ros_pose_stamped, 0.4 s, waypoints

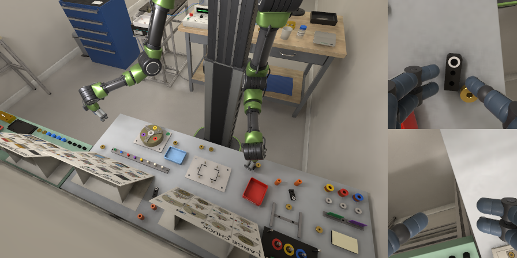R 486 -553 951, 0 0 -100, 9 100 0, 50, tips 0 -34 131, 12 33 132, -12 33 132. L 299 360 887, 1 1 -100, -98 21 -1, 30, tips 0 24 146, 12 -23 146, -12 -23 146. Base. Camera 798 337 1808, -48 -32 -81, -50 86 -4
right_pose: {position: {x: 0.4860, y: -0.5531, z: 0.9515}, orientation: {x: 0.043, y: 0.999, z: 0.001, w: 0.001}}
right_gripper: {position: 0.0498}
right_thumb: {thumb_x: 0.0000, thumb_y: -0.0341, thumb_z: 0.1307}
right_index: {index_x: 0.0115, index_y: 0.0330, index_z: 0.1319}
right_middle: {middle_x: -0.0115, middle_y: 0.0327, middle_z: 0.1319}
left_pose: {position: {x: 0.2994, y: 0.3596, z: 0.8866}, orientation: {x: -0.630, y: 0.777, z: -0.001, w: 0.009}}
left_gripper: {position: 0.0299}
left_thumb: {thumb_x: 0.0000, thumb_y: 0.0240, thumb_z: 0.1456}
left_index: {index_x: 0.0115, index_y: -0.0231, index_z: 0.1462}
left_middle: {middle_x: -0.0115, middle_y: -0.0229, middle_z: 0.1465}
base: {forward: 0.0000, left: 0.0000, turn_left: 0.000}

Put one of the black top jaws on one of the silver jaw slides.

right_pose: {position: {x: 0.4858, y: -0.5532, z: 0.9516}, orientation: {x: 0.043, y: 0.999, z: 0.001, w: 0.001}}
right_gripper: {position: 0.0503}
right_thumb: {thumb_x: 0.0000, thumb_y: -0.0345, thumb_z: 0.1310}
right_index: {index_x: 0.0115, index_y: 0.0333, index_z: 0.1320}
right_middle: {middle_x: -0.0115, middle_y: 0.0334, middle_z: 0.1320}
left_pose: {position: {x: 0.2993, y: 0.3597, z: 0.8656}, orientation: {x: -0.630, y: 0.777, z: 0.000, w: 0.004}}
left_gripper: {position: 0.0303}
left_thumb: {thumb_x: 0.0000, thumb_y: 0.0239, thumb_z: 0.1456}
left_index: {index_x: 0.0115, index_y: -0.0229, index_z: 0.1462}
left_middle: {middle_x: -0.0115, middle_y: -0.0236, middle_z: 0.1466}
base: {forward: 0.0001, left: -0.0001, turn_left: 0.000}
